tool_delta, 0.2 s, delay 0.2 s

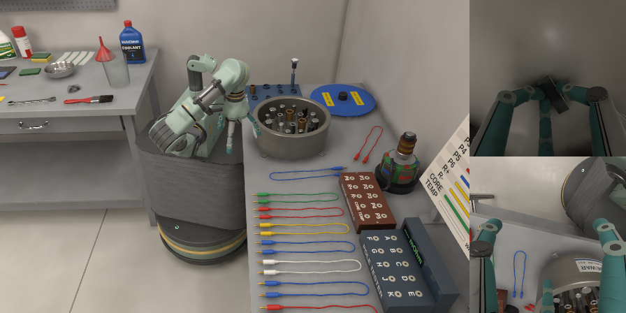R -13 722 1016, 0 100 0, 27 0 96, 142, tips 0 -82 147, 71 41 147, -71 41 147. L 55 1696 1742, 11 99 -6, 88 -12 -46, 14, tips 0 22 145, 7 -9 142, -7 -9 142. Base. Camera 1707, -2 63 78, 100 2 0

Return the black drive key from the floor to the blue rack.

R500500500500500500500i500500500 L500502482500500500486t500487495i496507497m504507497 B500500500
